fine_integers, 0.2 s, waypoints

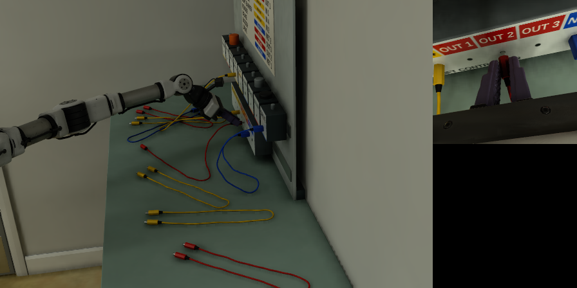R 961 438 74, 76 0 -65, 0 -100 0, 13. Base. Camera 688 -1372 871, 10 90 -43, 99 -14 -6
96098,43754,7439,28511,-6,13182,1277,0,0,0

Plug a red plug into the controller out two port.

96890,43641,7439,28493,-30,13223,0,36,-5,-1
